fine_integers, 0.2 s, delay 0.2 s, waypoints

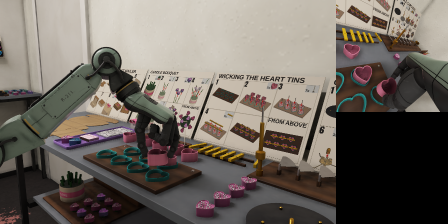R 465 -194 85, 1 0 -100, 62 -79 1, 31, tips 19 21 149, 20 88 150, 8 54 76, -13 52 68. Base. Camera -26 -736 329, 68 71 -19, 72 -70 0
46466,-19413,8480,29655,10205,71,3066,1920,2124,14867,1951,8786,14976,808,5414,7582,-1334,5208,6756,0,0,0

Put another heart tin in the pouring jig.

46004,-19346,6706,29693,10182,-1,1588,1961,3288,14673,2081,7731,14798,812,5336,7645,-1333,5216,6758,-50,0,-2
